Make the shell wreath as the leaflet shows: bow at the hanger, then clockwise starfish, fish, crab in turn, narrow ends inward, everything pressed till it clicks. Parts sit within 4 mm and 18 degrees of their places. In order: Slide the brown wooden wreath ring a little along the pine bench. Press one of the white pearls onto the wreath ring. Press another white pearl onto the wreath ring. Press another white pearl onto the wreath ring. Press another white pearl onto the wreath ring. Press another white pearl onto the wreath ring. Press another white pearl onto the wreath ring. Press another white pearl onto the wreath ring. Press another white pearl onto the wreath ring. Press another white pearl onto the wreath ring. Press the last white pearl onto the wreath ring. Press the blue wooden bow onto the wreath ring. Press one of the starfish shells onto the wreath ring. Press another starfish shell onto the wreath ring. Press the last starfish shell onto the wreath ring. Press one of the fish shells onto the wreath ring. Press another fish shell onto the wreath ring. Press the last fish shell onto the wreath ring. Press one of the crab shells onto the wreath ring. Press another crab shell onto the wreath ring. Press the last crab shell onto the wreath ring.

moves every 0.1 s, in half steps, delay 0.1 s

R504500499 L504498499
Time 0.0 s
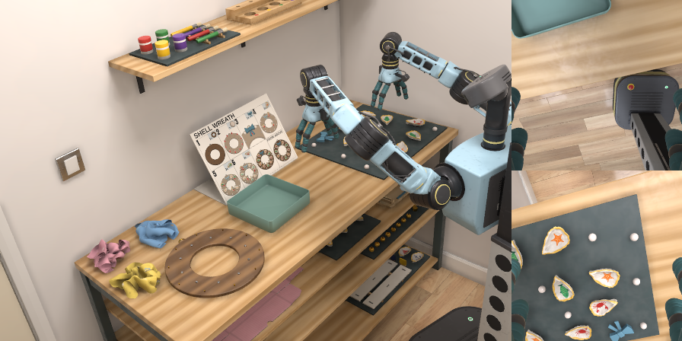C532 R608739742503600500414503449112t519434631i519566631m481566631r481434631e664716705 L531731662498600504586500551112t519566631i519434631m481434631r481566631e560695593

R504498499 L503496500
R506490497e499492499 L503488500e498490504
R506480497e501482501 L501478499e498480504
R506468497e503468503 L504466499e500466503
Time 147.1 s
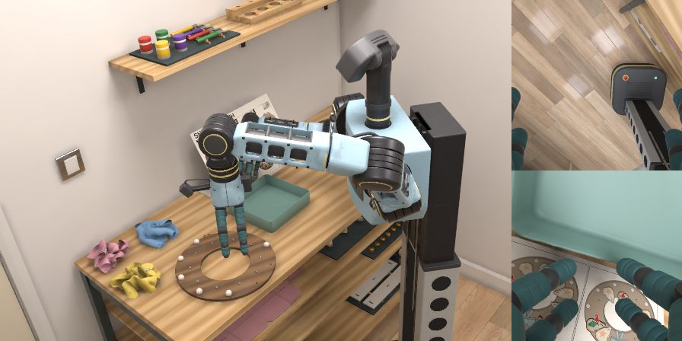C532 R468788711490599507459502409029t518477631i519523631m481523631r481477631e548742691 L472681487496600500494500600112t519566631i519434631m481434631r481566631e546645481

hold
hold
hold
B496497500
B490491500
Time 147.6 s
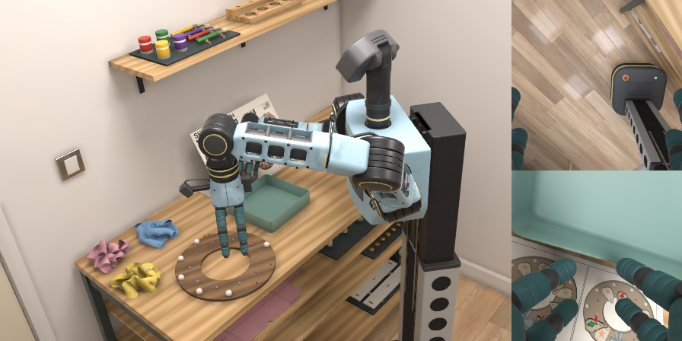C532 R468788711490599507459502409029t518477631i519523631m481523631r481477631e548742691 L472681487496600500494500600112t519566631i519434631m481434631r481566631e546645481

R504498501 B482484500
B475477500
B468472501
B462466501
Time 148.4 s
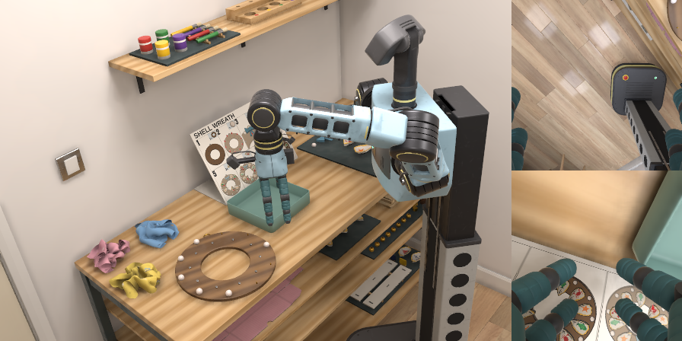C532 R492788737490599507459503409029t518477631i519523631m481523631r481477631e570742714 L497681513496600500493500600112t519566631i519434631m481434631r481566631e569645504

B447452500
B447453500
B448454500
B450456501
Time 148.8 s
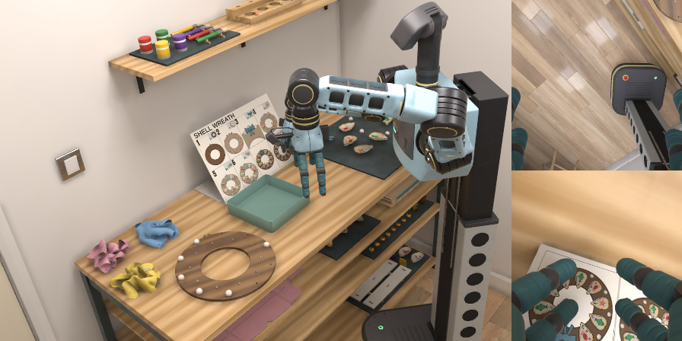C532 R513788758490599507459502409029t518477631i519523631m481523631r481477631e590742736 L518681535496600500493500600112t519566631i519434631m481434631r481566631e589645526

B453458501
B457462500
B463467500
B469473500
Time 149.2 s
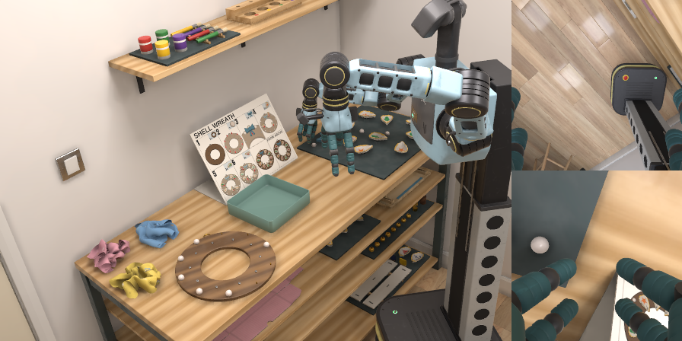C532 R532788779490599507459502409029t518477631i519523631m481523631r481477631e611742758 L537681555496600500493500600112t519566631i519434631m481434631r481566631e611645549

B476478501
B483485500
B490492500
hold
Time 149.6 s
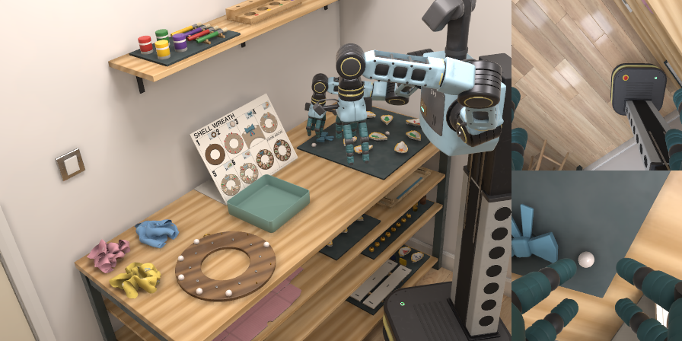C532 R539788786489599507459502409029t518477631i519523631m481523631r481477631e619742766 L545681563496600500493500600112t519566631i519434631m481434631r481566631e618645556

hold
hold
hold
hold
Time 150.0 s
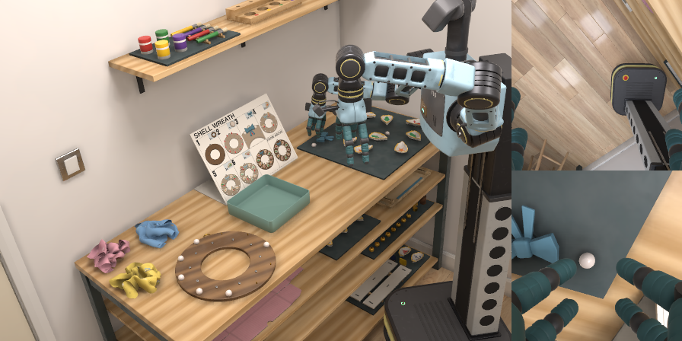C532 R539788786490599507460503409029t518477631i519523631m481523631r481477631e619742766 L544681562496600500493500600112t519566631i519434631m481434631r481566631e618645556

hold
hold
hold
hold
